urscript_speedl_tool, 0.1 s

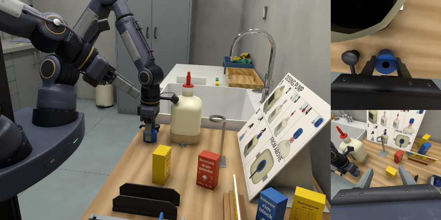R -82 185 665, 75 61 26, 32 0 -95, 66. L -44 429 917, 0 100 0, -18 0 -98, 50. Base. Camera 454, 1 34 94, 100 -3 0

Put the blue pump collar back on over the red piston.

speedl(in_tool([0.000, 0.000, 0.000, 0.00, 0.00, 0.00]), a=5) # right
rq_move(102) # right
speedl(in_tool([0.004, 0.000, -0.072, 0.00, 0.00, 0.00]), a=5) # left
rq_move(162) # left
set_base([0.000, 0.000, 0.00])
